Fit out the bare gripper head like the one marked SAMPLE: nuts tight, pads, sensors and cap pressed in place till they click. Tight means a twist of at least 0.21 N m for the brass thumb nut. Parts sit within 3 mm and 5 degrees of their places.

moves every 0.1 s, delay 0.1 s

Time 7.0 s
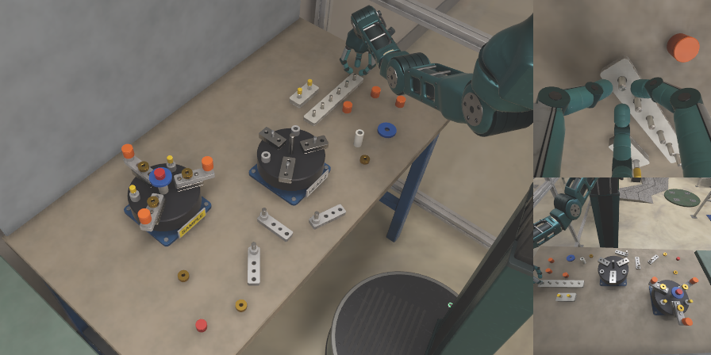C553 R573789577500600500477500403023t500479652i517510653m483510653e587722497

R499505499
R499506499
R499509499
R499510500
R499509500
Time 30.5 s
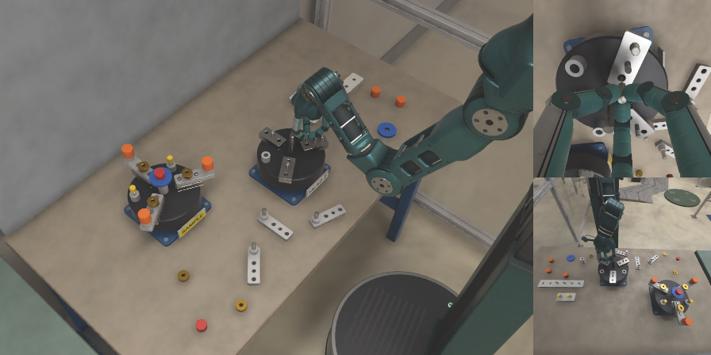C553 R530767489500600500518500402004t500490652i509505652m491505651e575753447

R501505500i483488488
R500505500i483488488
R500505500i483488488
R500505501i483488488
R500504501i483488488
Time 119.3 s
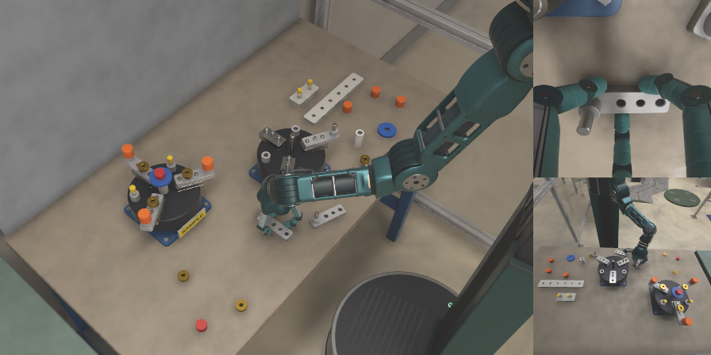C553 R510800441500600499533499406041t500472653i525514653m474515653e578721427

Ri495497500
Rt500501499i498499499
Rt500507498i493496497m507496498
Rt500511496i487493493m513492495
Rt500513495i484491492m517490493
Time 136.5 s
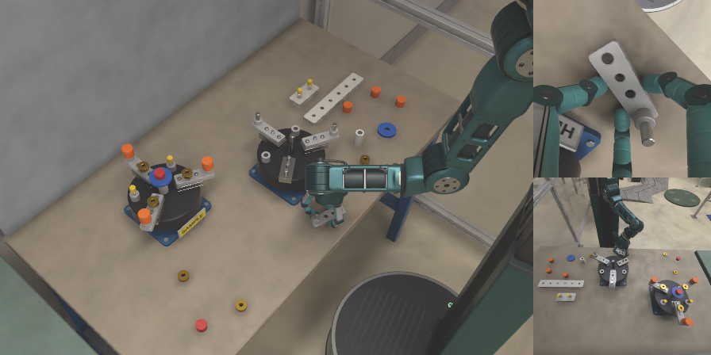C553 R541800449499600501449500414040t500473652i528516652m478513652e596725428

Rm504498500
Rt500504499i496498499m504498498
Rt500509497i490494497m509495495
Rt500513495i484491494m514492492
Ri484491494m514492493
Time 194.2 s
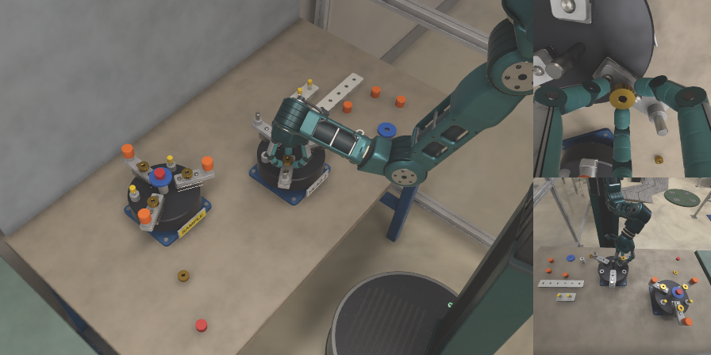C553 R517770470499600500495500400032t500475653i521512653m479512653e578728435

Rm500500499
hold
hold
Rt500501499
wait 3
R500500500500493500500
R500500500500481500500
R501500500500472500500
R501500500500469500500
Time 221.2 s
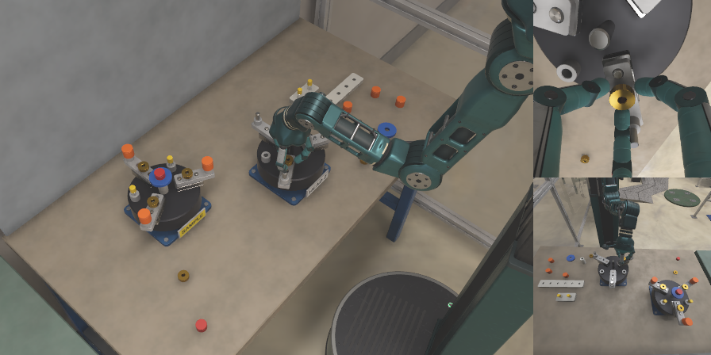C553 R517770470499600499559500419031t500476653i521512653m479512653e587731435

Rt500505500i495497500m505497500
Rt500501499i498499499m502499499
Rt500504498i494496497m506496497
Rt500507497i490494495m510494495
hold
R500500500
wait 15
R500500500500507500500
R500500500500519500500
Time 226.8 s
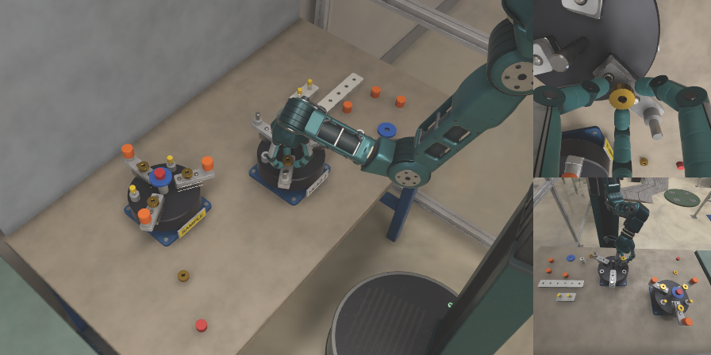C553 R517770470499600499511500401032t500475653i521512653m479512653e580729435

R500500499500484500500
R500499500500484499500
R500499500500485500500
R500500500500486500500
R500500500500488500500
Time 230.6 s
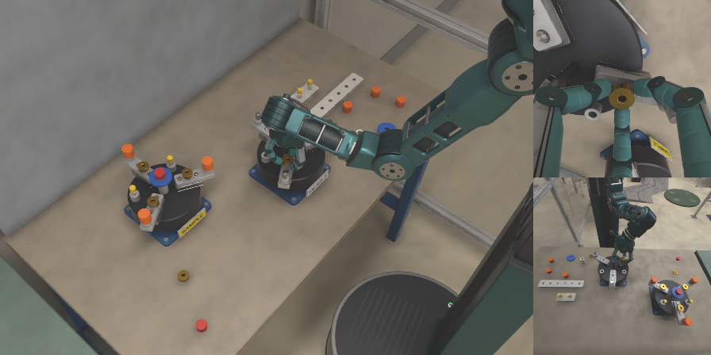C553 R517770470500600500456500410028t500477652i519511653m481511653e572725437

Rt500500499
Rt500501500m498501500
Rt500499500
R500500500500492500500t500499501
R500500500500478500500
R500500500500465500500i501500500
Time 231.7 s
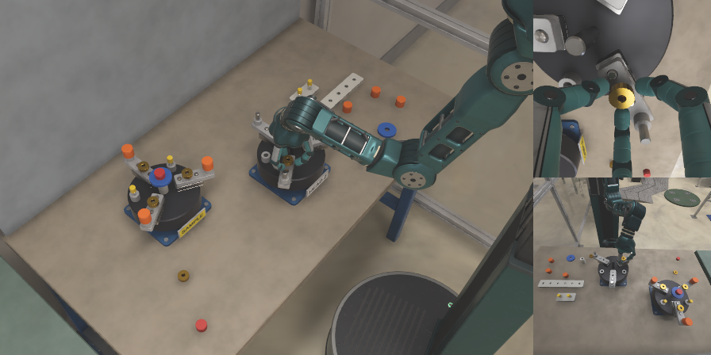C553 R517770469500600500542500409033t500476653i521512653m479512653e583730435

R501500500
R500500500500500500500
R500500500
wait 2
Rt500505500i495497500m505497500
hold
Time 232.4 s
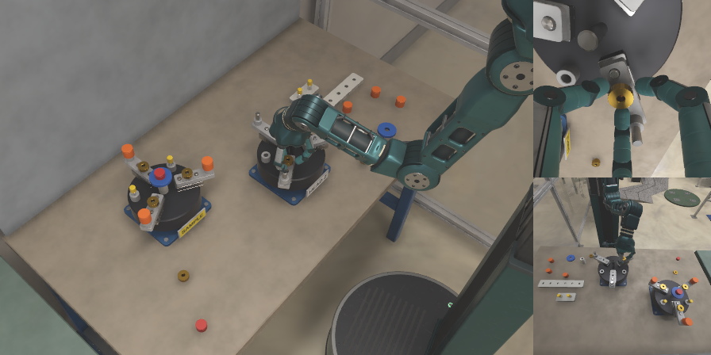C553 R517770469500600500550500413033t500476653i521512653m479512653e586731434

Rt500505500i495497500m505497500
Rt500500499i495497499m501499499
R500500500500507500500t500502499i498499499m503498499
R500500500500520500500t500507497i493496496m509495496
R499500500500530500500t500512496i488493494m514492493
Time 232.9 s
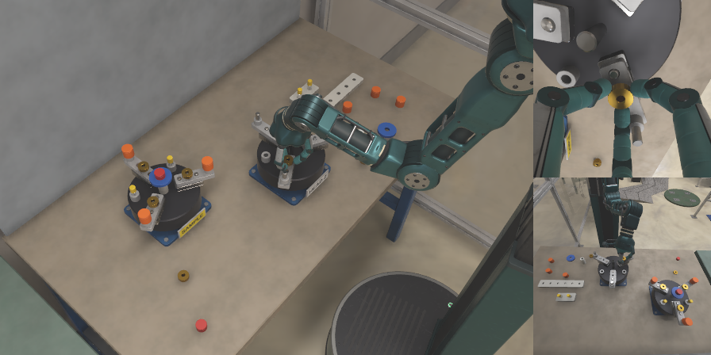C553 R517770470500600500547500412025t500478653i517510653m481511653e586731434

R499501500500533500500
R500500500500534500500
R500500500500534500500t500511495i487492493m515491492
R500500500500533499500t500510495i489494494m514492493
R500500500500533499500
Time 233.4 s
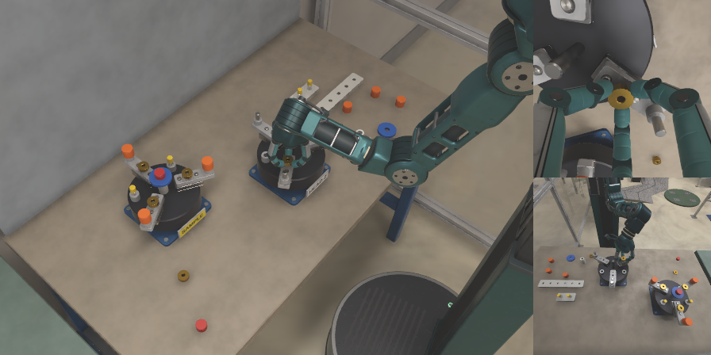C553 R517770469499600500490500400022t500480653i516509652m482510653e578728435

R500500501500526499500t500510496
R500499501500513500500
hold
R501499501500500500500t500511495i487493493m515491492
Rt500510496i489494494m513492493
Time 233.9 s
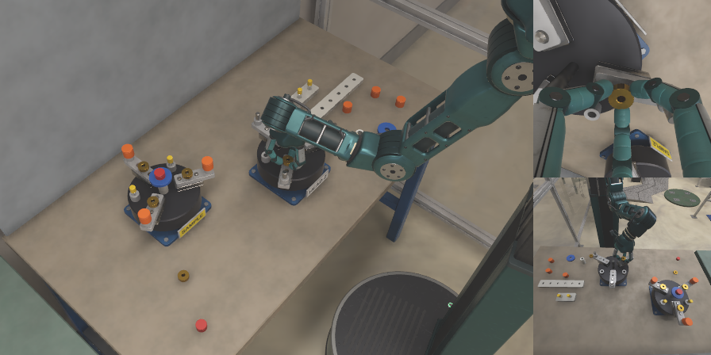C553 R517770469499600500456500410022t500480652i516509652m482510653e572726437

Rt500505498i494497497m507496497
Rt500499500i500500501m501500500
Ri501500500m499500500
Rt500498500i501501500m499501500
Rt500498500i502501499m499501499
Rt500497500i502501499m498501499
Ri502501500m498501500
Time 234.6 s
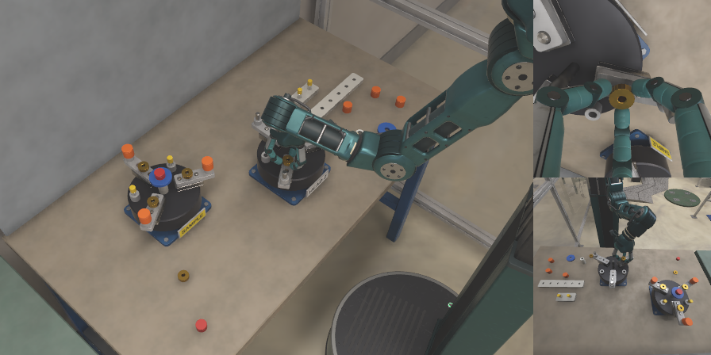C553 R517769470500600500456500410028t500478653i518510653m480512653e572725437

Ri502501500m498501500
Ri502501500
Rm500500499
R500501500500492500500
R500501500500478500500
R500500500500465500500
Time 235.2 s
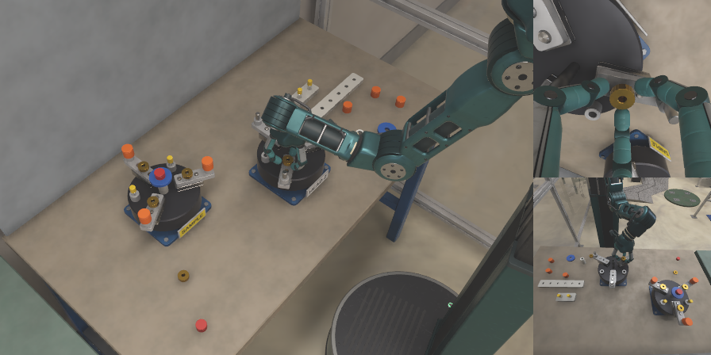C553 R517770470500600500460500408032t500476653i521512652m478513652e573726437

R500500500500455500500
R500500500500452500500
R500500500500452500500
R500500500500463501500
R500500500500481501500
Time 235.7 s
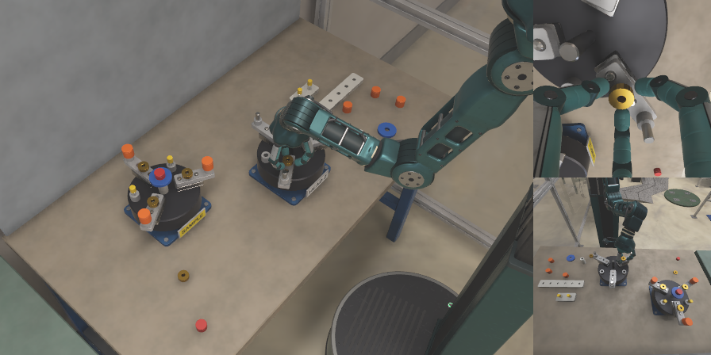C553 R517770469501600500535499406032t500476653i521512652m478512652e583730435

hold
R500500500
hold
Rt500505500i496498500m503498500
hold
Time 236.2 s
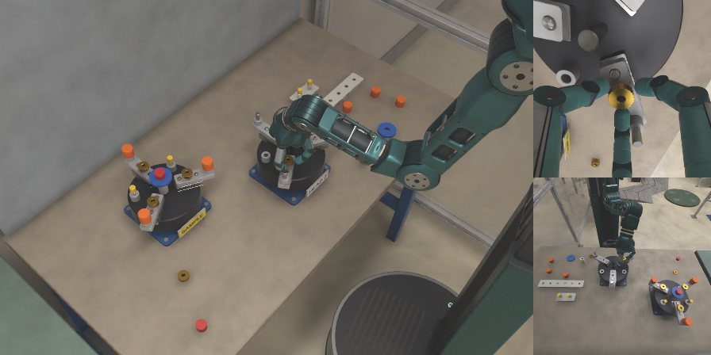C553 R517770469500600500551500414032t500476653i521512652m478512652e586731434

Rt500505500m503498500
Rt500500499i496498500m503498500
Ri496498500m504498500
Rt500505498i497498498m503498498
Rt500511496i491495495m508495495
Rt500516494i486492491m514492492
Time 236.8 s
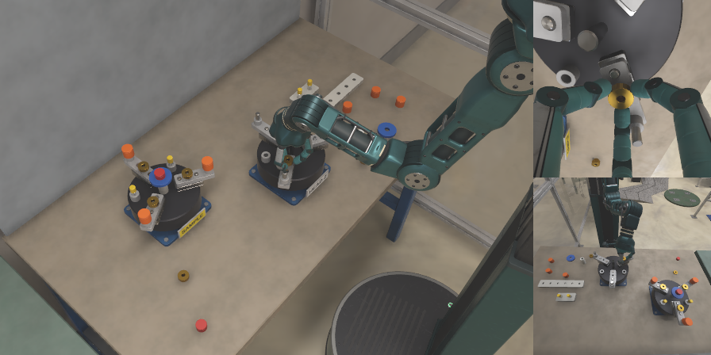C553 R517770469500600500550500414024t500479652i517510652m482510652e586731434

R500500500500507500500i485491492m515491493
R500499500500520500500m514491493
R500499500500530500500
R500499500500534500500m515491492
R500499500500534500500
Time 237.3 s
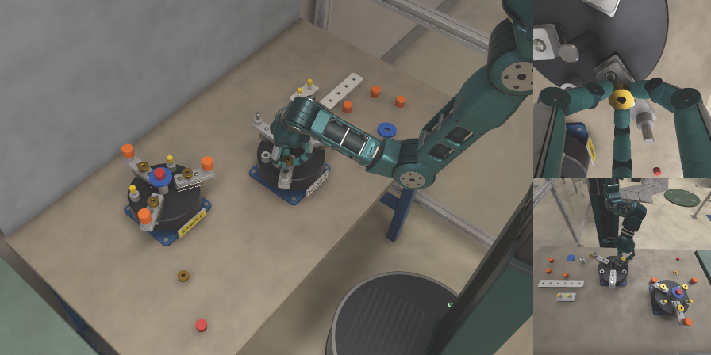C553 R517770470499600500521500402022t500480652i516509652m482510652e583730435

R500499500500533499500
R500499500500533499500
R500499500500533500500
R500499500500526500500
R500499500500513500500
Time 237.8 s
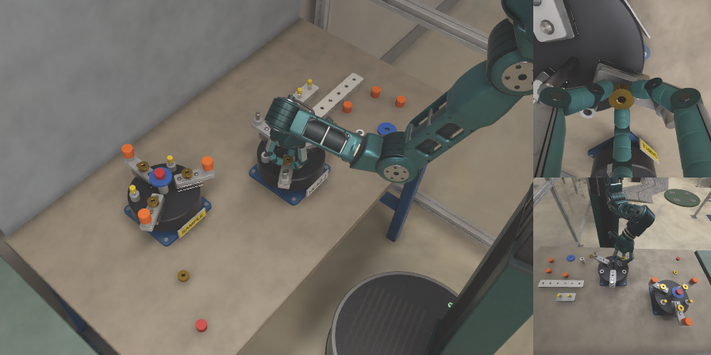C553 R517770469499600500462500407022t500481652i516509652m482510652e574726436

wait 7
Rt500507497i493495496m508495496
Rt500499500i499500500m501500500
Ri501500500m499500500
Rt500499500i501501500m499501500
Rt500499500i502501500m498501500
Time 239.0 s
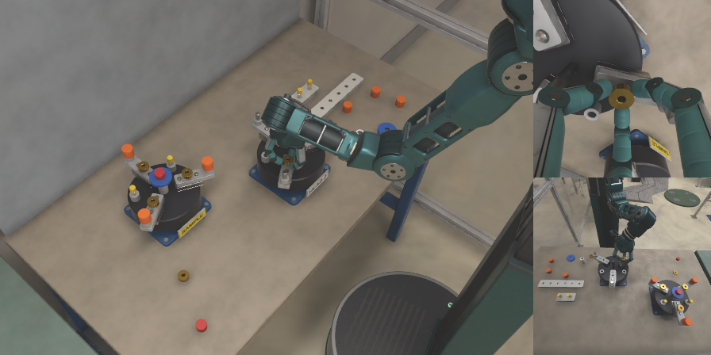C553 R517770469499600500457500410026t500478653i518510652m481511652e572726437

Rt500498500m498501500
hold
Rt500498500i502501500
Ri502501500
Ri502501500
R501500500500493500500
R501500500500479500500
R500500500500465500500
R500500500500455500500
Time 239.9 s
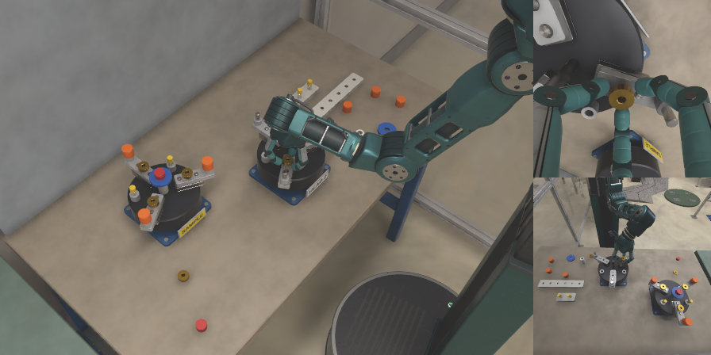C553 R517770470500600500469500405032t500476653i521512652m479512652e574727436

R500500500500452500500
R501500500500452500500
R500499501501463501500
R500499501501481501500
R500500500
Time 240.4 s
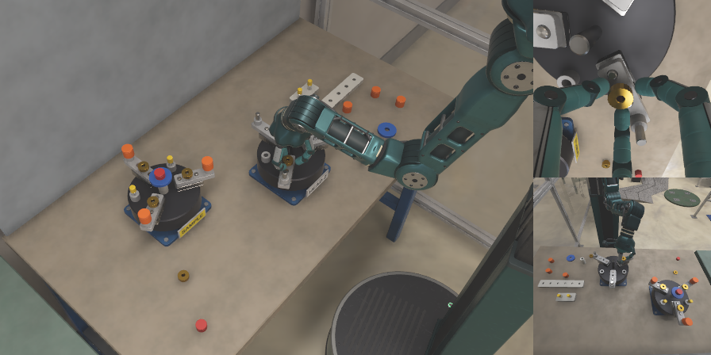C553 R517769470500600500546500411032t500476653i521512652m479512652e585731435

hold
hold
hold
hold
R501501500
hold
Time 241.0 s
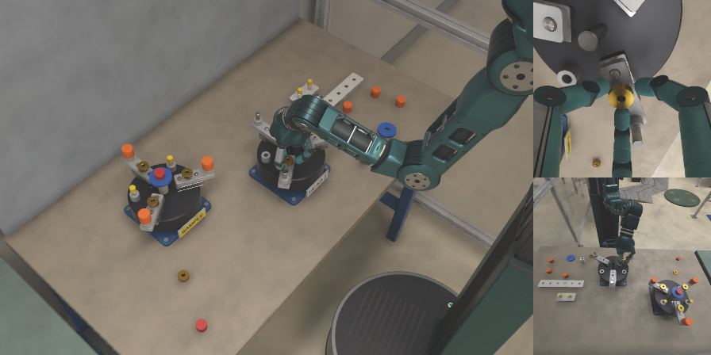C553 R517769470500600500550500413032t500476653i521512652m479512652e586731434

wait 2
Rt500506500i496498500m504498500
hold
Rt500506500i496498500m504498500
Rt500500499i496497500m499500500
R500500500500507500500i496497500
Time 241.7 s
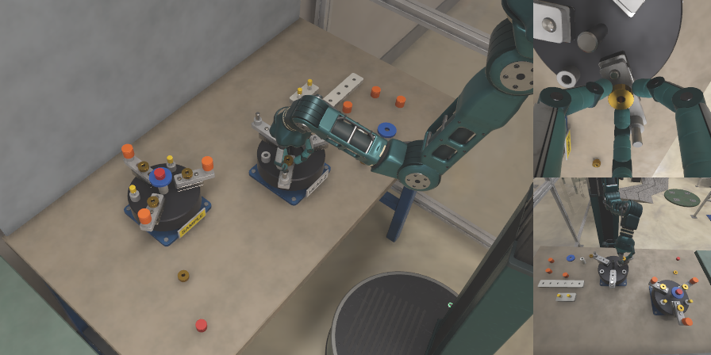C553 R517770470500600500550500413026t500479654i518510652m481511653e586731434

R500500500500520500500t500502499i499500500m501499500
R500500499500530500500t500509497i495497497m509495497
R499500499500533500500t500512496i490494494m514492494
R500500500500534500500t500512495i489494494m513492493
R500500500500534500500
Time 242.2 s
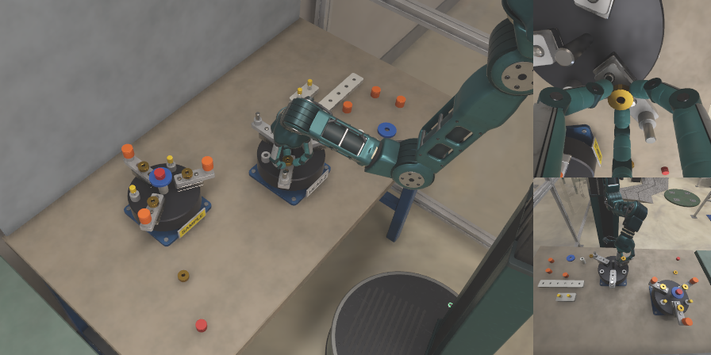C553 R517770470500600500515500401023t500480653i516509652m481511653e581729435

R500499500500533500500t500512495i489494494m514492493
R500499500499533499500i488493494
R500499501499526499500m514491493
R500499501500513500500m514491493
Rt500513495i487492493m515490492
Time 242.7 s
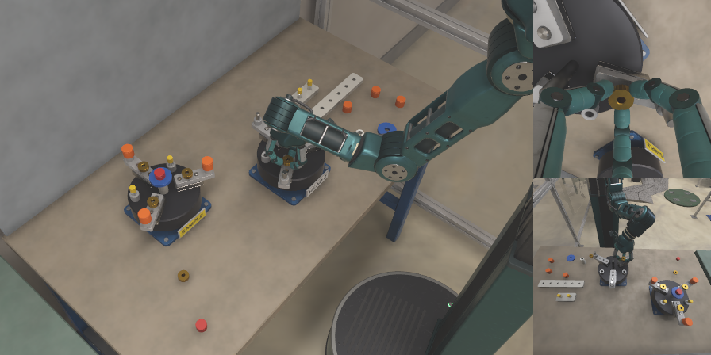C553 R517770469500600500459500409022t500481652i515509652m482511652e572726437

R500499501500500500500t500514494i485491491m517490491
Rm517489491
hold
Rt500507497i492496496m509494496
Rt500500501i500500501m500500501
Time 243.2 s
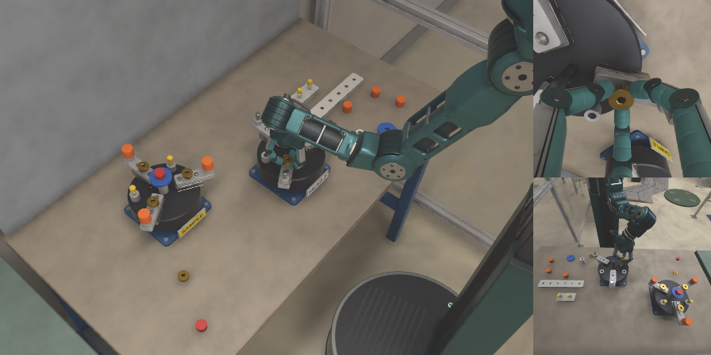C553 R517770469500600500456500410022t500481653i515509652m482511652e572725437

Rt500499500i501500500m499500500
Rt500498500i501501500m499501500
Rt500498499i501501499m499501499
Rt500497499i502501499m498501499
Rt500497499i503502499m497502499
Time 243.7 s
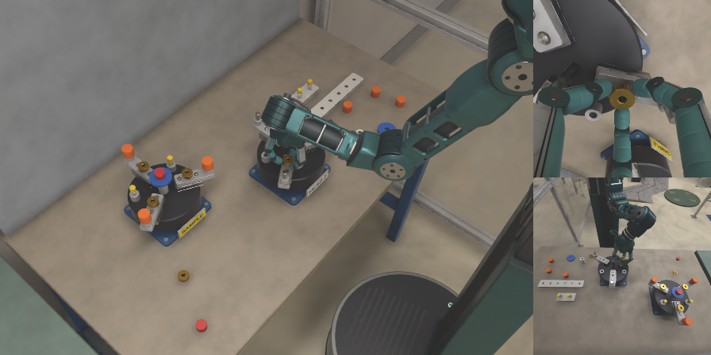C553 R517770470500600500456500410028t500478653i518511653m479512653e572725437

Rt500498500m498501500
Rt500498500i502501500m500500501
Rm501499500
R500500499500492500500
R500501499500478500500
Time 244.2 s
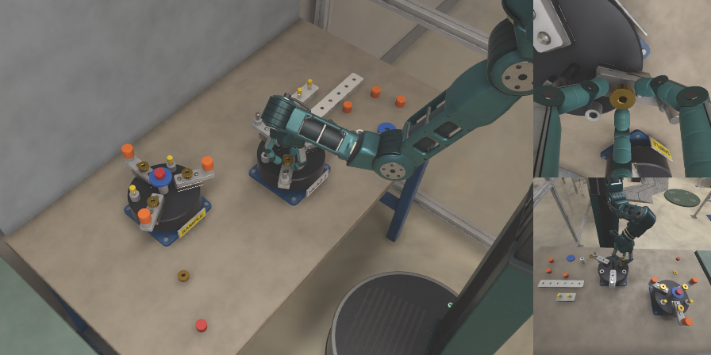C553 R517769470500600500457500410033t500475652i521512652m478513653e572725437

R500501500500465500500
R500500500500455500500
R501499500500451500500
R501499500500452501500
R499499501500463501500
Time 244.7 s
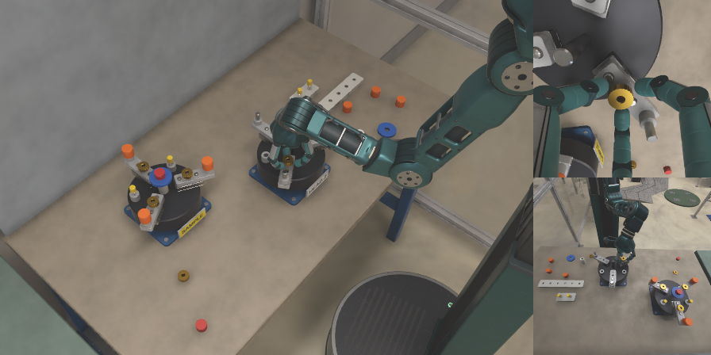C553 R517770469501600500527500404033t500475652i521512652m479512652e581729435

R498500501501482501500
R498501500500495500500
hold
hold
hold
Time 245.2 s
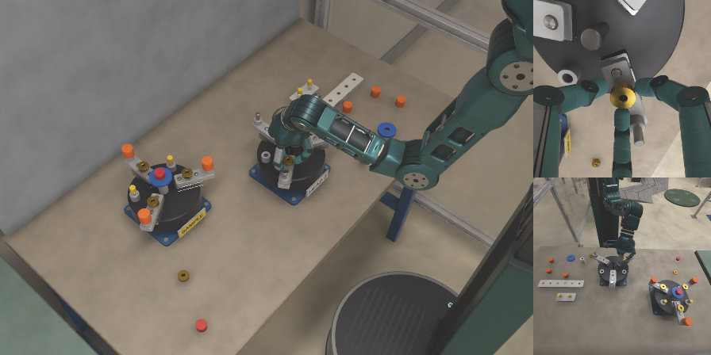C553 R516770470500600500550500414033t500475652i521512652m479512652e585731435

Rt500505500i497498500m504498500
hold
Rt500505500m504498500
Rt500505500i499500500m504498500
Rt500501500m501500500
Rt500504498i494496497m506496497
R500500500t500508496i488493495m511494494
Rt500509496i488493495m511494494
R500500500500507500500i489494495
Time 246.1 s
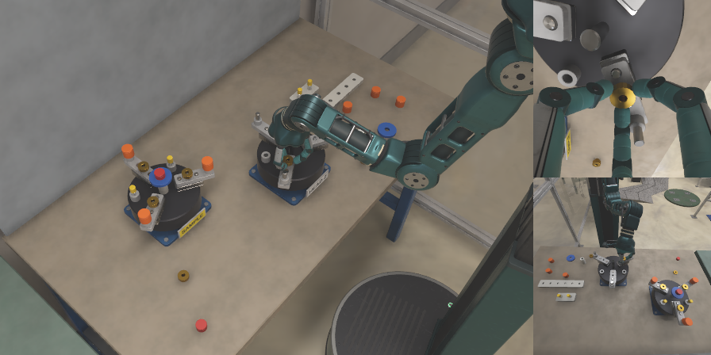C553 R516770470500600500550500413023t500480652i518510652m483510652e585731435

R500500500500520500500
R500500500500530500500
R500500500500533500500
R500500500500534500500
R500500500501534500500t500509496i489494495m511494495
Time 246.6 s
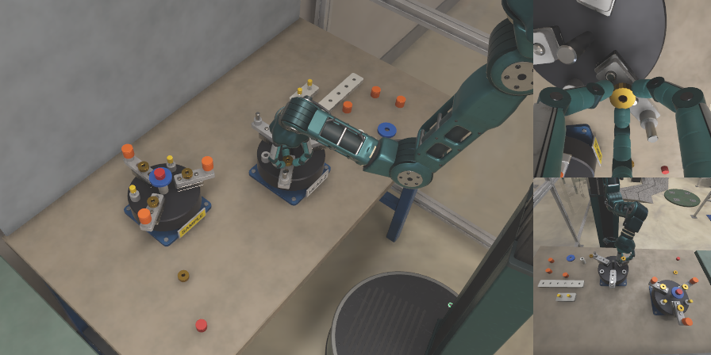C553 R517770470500600499515500401023t500481652i518510652m483510652e581729435

R500500500500533500500
R500500500500533500500
R500500500500526499500
R500500500500513499500
hold
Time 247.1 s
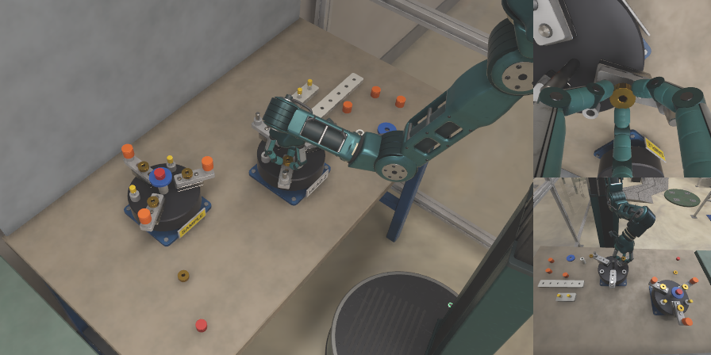C553 R517770470500600500459500409023t500481652i518510652m483510652e572726437

hold
Rt500506497i491495496m509495496
Rt500502499i497498499m503498499
Rt500499500i501500500m499500500
Rt500499500i501501500m499501500
R500500500t500498500i502501500m498501500
Rt500498500i502501500m498501500
Rt500498500
Rt500498500m498501500
R500500500500498500500
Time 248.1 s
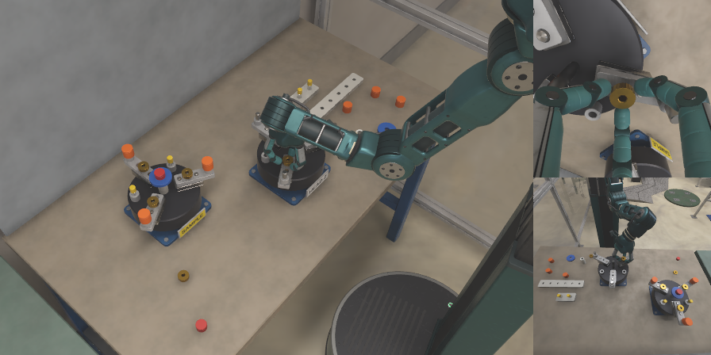C553 R517770470500600500456500410029t500477652i521512652m480511652e571725437

R500500500500486500500t500499500
R500500499500471500500t500499500
R500500499500459500500
R501499500500452500500
R501499501500451501500
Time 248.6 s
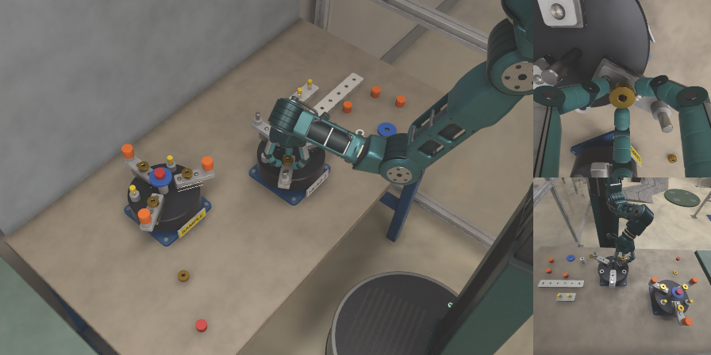C553 R516770469500600500492500400032t500476652i521512652m479512652e577728435

R500500501500456501500
R500501500500472501500
R501501499
hold
hold
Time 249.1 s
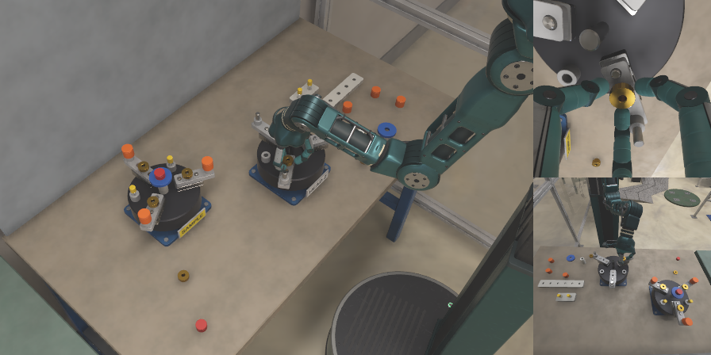C553 R517770470500600500550500414032t500475652i521512652m479512652e586731434

hold
hold
Rt500505500i496498500m504498500
hold
Ri496498500m504498500
Rt500499500i496498500m504498500
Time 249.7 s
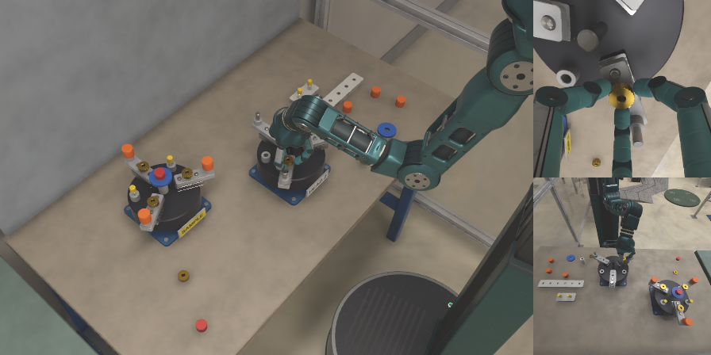C553 R517770469500600500550500413027t500478653i519511652m481511652e586731434

Rt500503499i497498499m503498499
Rt500509496i491495495m509495495
Rt500514494i486492492m515491492
Rt500514494i485491491m516491491
R500499500500507500500
R500499500500520500500
R500499500500530500500
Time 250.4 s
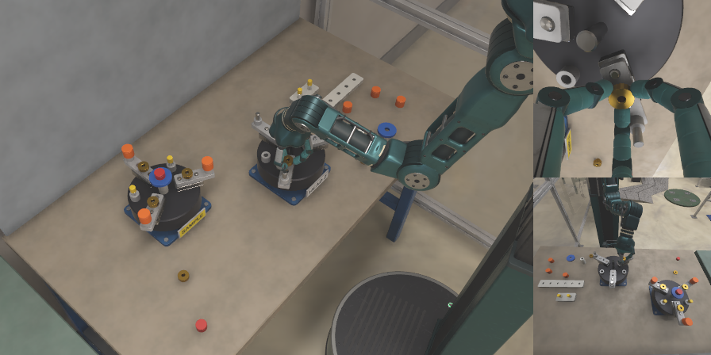C553 R517770469500600500547500412022t500480652i516509652m483510652e586731434

R500499500500533499500
R500499500500533499500
R500499500500533500500
R500499499500533500500
R500499500500534499500
